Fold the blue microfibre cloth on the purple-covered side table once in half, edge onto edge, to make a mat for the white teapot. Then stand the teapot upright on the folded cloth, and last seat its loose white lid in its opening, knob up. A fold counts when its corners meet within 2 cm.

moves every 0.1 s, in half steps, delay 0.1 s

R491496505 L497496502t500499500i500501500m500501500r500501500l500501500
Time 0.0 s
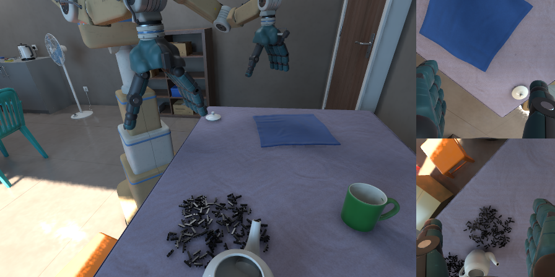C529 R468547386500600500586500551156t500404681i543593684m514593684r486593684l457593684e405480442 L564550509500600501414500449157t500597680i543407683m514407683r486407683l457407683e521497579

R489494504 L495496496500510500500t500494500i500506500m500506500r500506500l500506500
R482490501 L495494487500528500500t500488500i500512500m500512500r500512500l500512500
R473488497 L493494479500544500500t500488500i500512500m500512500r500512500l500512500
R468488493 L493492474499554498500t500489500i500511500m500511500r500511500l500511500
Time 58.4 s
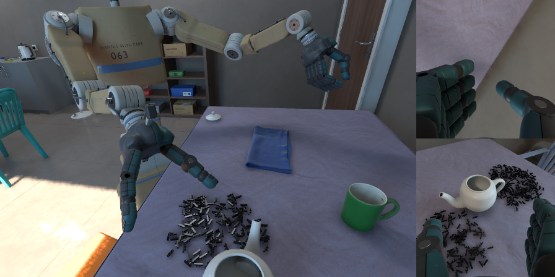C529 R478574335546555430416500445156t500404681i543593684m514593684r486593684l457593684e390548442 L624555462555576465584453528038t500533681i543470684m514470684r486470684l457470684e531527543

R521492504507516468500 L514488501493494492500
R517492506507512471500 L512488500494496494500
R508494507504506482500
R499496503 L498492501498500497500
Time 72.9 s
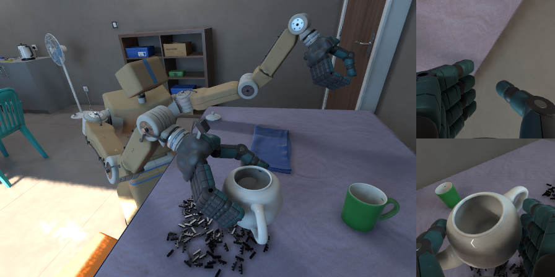C529 R516581347578547458444523420129t500420680i543575684m514575684r486575684l457575684e415607409 L628554462559572464580450532038t500533681i543470684m514470684r486470684l457470684e543569513

R535492583502468499500
R534494584502470499500
R534496584502470499500
R534496582502470499500
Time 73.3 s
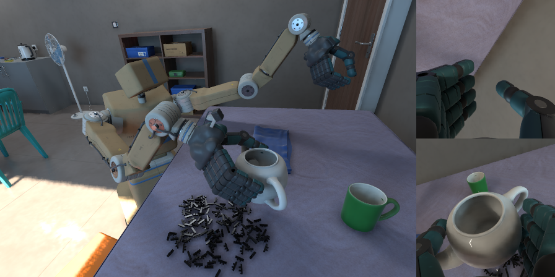C529 R525581365585547477463523410129t500420680i543575684m514575684r486575684l457575684e418608412 L628554462559572464580450532038t500533681i543470684m514470684r486470684l457470684e543569513

R534496582502470499500
R533496580502470499500
R530496575502472499500
R527498568502476499500
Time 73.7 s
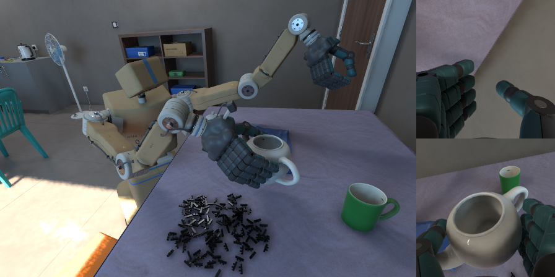C529 R534582385588547499486523404129t500420680i543575684m514575684r486575684l457575684e423606417 L628554462559572464580450533038t500533681i543470684m514470684r486470684l457470684e543569513

R525498564500478500500
R522498559500478500500
R520496555501480497500
R517496550502482499500
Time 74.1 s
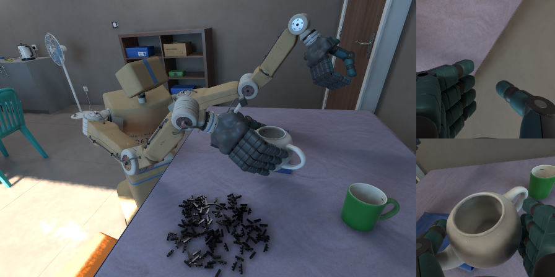C529 R540583397587547512501523403129t500420680i543575684m514575684r486575684l457575684e426605419 L628554462559572464580450533038t500533681i543470684m514470684r486470684l457470684e543569513

R516498544502484499500
R512496537500488500500
R510496534500490500500
R505492520
